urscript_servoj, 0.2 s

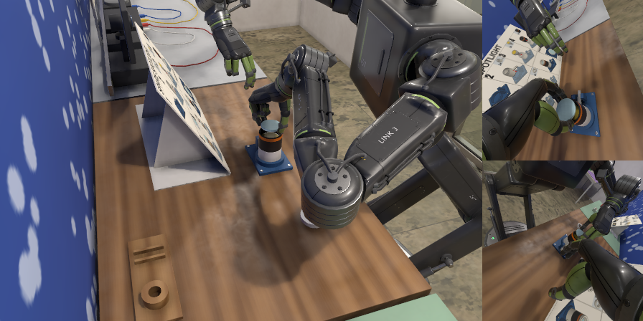R joints 101 52 -101 100 -47 78 100, 395 -179 143, 0 0 -100, -53 85 0, 76, tips 14 1 124, 23 92 125, 6 93 125, -10 40 66, -22 39 59. L joints 69 37 -69 138 58 -81 44, 332 23 117, 0 0 -100, -63 77 0, 45, tips 15 -16 125, 24 -77 126, 6 -76 125, -10 -43 56, -22 -42 51. Torso joints 358. Base. Camera 465 843 658, -6 -78 -62, -100 8 0
servoj([1.7714, 0.9140, -1.7690, 1.7425, -0.8191, 1.3674, 1.7415]) # right
rq_move(52) # right
set_thumb([0.014, 0.001, 0.124]) # right
set_index([0.023, 0.092, 0.125]) # right
set_middle([0.006, 0.093, 0.125]) # right
set_ring([-0.010, 0.040, 0.066]) # right
set_little([-0.022, 0.039, 0.059]) # right
servoj([1.1999, 0.6401, -1.2072, 2.4036, 1.0091, -1.4161, 0.7719]) # left
rq_move(135) # left
set_thumb([0.015, -0.016, 0.125]) # left
set_index([0.024, -0.077, 0.126]) # left
set_middle([0.006, -0.076, 0.125]) # left
set_ring([-0.010, -0.043, 0.056]) # left
set_little([-0.022, -0.042, 0.051]) # left
set_torso([0.358])
set_base([0.000, 0.000, 0.0000])

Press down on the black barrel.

set_thumb([0.015, 0.001, 0.124]) # right
set_index([0.023, 0.093, 0.125]) # right
set_middle([0.006, 0.094, 0.125]) # right
set_ring([-0.010, 0.041, 0.065]) # right
set_little([-0.021, 0.039, 0.059]) # right
servoj([1.1982, 0.6432, -1.2066, 2.4045, 1.0095, -1.4133, 0.7695]) # left
rq_move(175) # left
set_thumb([0.016, -0.025, 0.124]) # left
set_index([0.023, -0.071, 0.125]) # left
set_middle([0.006, -0.072, 0.125]) # left
set_ring([-0.010, -0.042, 0.056]) # left
set_base([0.000, 0.000, -0.0001])
